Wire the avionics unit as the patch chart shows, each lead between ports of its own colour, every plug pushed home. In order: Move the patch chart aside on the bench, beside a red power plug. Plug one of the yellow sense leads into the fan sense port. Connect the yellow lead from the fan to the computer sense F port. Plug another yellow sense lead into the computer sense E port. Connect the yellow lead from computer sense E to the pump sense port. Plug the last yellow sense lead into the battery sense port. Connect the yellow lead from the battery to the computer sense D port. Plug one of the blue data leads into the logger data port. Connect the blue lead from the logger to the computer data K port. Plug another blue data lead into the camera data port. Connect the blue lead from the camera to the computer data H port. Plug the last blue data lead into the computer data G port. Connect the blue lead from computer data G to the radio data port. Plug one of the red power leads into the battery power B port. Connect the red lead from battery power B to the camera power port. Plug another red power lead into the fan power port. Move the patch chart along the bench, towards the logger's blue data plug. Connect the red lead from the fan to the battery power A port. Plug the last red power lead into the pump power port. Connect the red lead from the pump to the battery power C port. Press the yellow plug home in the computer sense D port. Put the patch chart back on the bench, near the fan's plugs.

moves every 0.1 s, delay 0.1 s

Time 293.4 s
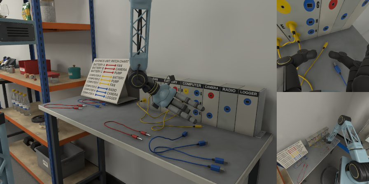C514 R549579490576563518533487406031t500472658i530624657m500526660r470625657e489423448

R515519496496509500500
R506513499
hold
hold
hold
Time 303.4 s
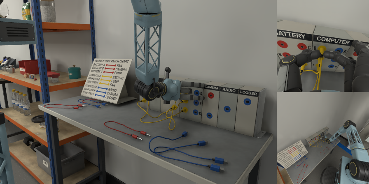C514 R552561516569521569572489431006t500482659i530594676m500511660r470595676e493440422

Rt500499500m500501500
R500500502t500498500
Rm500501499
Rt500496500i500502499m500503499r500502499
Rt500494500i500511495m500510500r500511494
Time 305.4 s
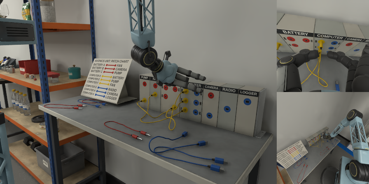C514 R544551508561557556572490431021t500477658i530622659m500521660r470624657e484405429

R499497491499504500500t500498500m500502500
R499495480499507500500t500497500m500503500
R500503468498510500500
R502515458498512500500
R501523454498513500500
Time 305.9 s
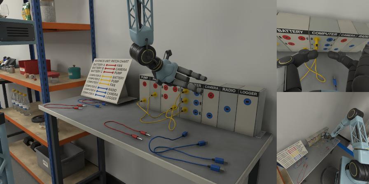C514 R544550502564558551568489427025t500475658i530622659m500523660r470624657e483402429

R502526452497513500500
R501526453497513501500
R501526453497514501500
R501526453498514501500
R501527453498514501500
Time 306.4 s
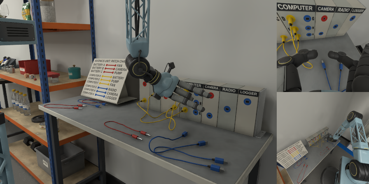C514 R545564476573560531548486413027t500474658i530622659m500524660r470624657e486409426

R501527454498514501500
R501527456497513501500
R501526461497512501500
R501524467498511500500
R500523477499509501500
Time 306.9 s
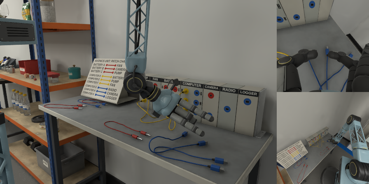C514 R546578452577563512527484405027t500474658i530622659m500524660r470624657e489420421

R501520487499507501500
R500512495
hold
hold
hold
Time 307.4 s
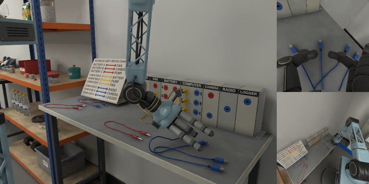C514 R546586445577563503518483403027t500474658i530622659m500524660r470624657e491428421

R514506503499501500500
R526512505
R526520505500502500500
R517523503
R508522501
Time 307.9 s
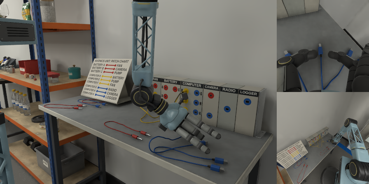C514 R554590447577563502517482403027t500474658i530622659m500524660r470624657e492432424

R503517500
R500510500
hold
Rt500499501
hold
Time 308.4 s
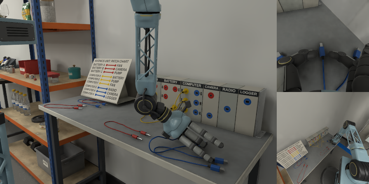C514 R556597447577563502516483403027t500474657i530622659m500524660r470624657e493440424

hold
R498502500
R498501500t500501501i500503498m500499500
Rt500505500m500495500
Rt500505500
R498502499m500495500
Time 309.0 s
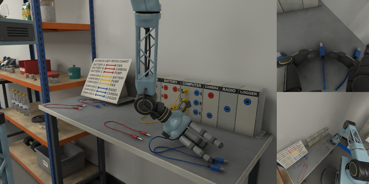C514 R556597447577563502516483403024t500475658i530623658m500523660r470624657e493439424

Rt500503500m500495500
Rt500503500m500495500
Rt500503500m500495500
Rt500504500m500495500
Rt500501500m500501500
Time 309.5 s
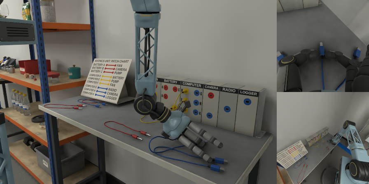C514 R556597447577563502516483403012t500480658i530625657m500515660r470624657e493439424

Rt500507496i500497503m500489494r500497503
Rt500514491i500493506m500477485r500493506
Rt500520487i500493506m500469478r500493506
R499500500i500492506m500472480r500492506
R499498500t500521487i500492506m500471480r500492506
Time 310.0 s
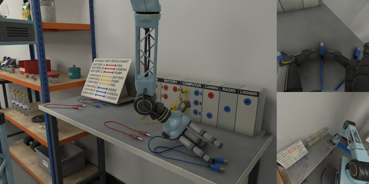C514 R556597447577563502516483403008t500481657i530618662m500512658r470618662e493440424

R499495500i500492506r500492506
R498491499t500517489i500492505m500474484r500492505
R497488499t500515491i500492505m500477487r500492505
R495484498t500512494i500492505m500482491r500492505
R494483498t500510495i500492505m500485493r500492505
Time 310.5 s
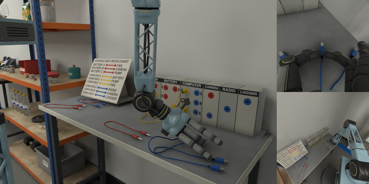C514 R555593447577563501516483403007t500482658i530606671m500513659r470606671e493436424

R495488498i500492504r500492504
hold
hold
Ri500497501r500497501
hold
hold
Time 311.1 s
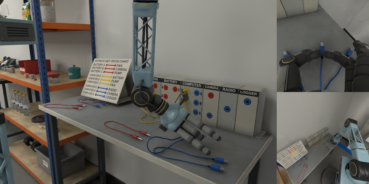C514 R553589446577563501516483403008t500482658i530595676m500513659r470595676e492432424

R502491501493497498500
R504483501486493497500
R508480502482492496500t500511494m500483491
R512482502482492496500t500513492m500480488
R515484502483492495500t500515491m500477486
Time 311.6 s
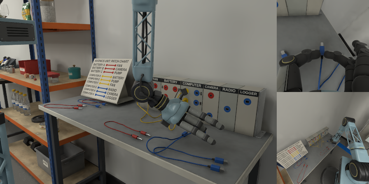C514 R556583446580560497524464410008t500482658i530594676m500513659r470594676e491427433

R516484501483492494500t500517489m500474483
R516485502483493493500t500519488m500472481
R516486502483493493500t500521486m500469478
R516486502483493493500
R516486502483492492500
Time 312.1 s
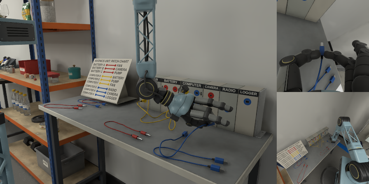C514 R564576447587550493531437429007t500482658i530594676m500512659r470594676e490426449

R516486502484492491500
R516487502484492491500
R516488501484493491500
R516488502485493490500
R517487502485492490500
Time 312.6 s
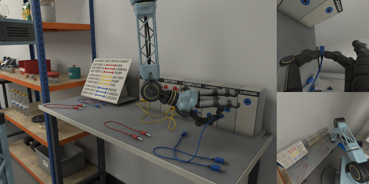C514 R573568447594534494528415455007t500482658i530594676m500512659r470594676e489430461

R517488502485492489500
R518488503486492489500
R517490504486492488500
R518491505487492488500
R518492505487492487500
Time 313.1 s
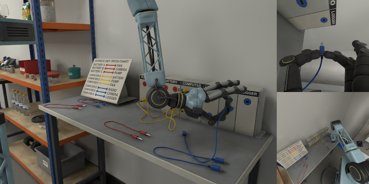C514 R582562449599515502515403483007t500482658i530594676m500512659r470594676e488439469

R518493507487492487500
R518497510488492488500
R521502516492495491500
R524506520496497494500
R522508522
